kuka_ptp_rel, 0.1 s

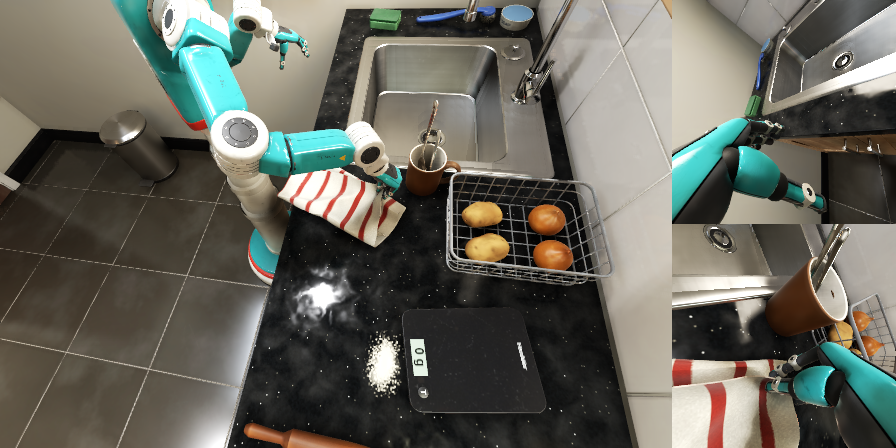R joints -46 65 36 90 67 -53 17, 206 -442 57, -23 12 -97, 85 -47 -26, 0, tips 9 26 83, 13 35 83, 3 34 85, -8 28 81, -18 30 72. L joints 17 -2 -53 129 -21 -115 41, 253 -25 129, 0 0 -100, -100 0 0, 63, tips 10 8 81, 14 -69 82, 3 -70 83, -8 -70 80, -19 -69 68. Torso joints 448. Camera -58 -731 625, 21 43 -88, 81 -58 -9

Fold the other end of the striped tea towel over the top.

R: PTP_REL {A1 0.84, A2 0.88, A3 -0.09, A4 -0.97, A5 -0.32, A6 -0.84, A7 2.44}
R: GRIP(0.1)
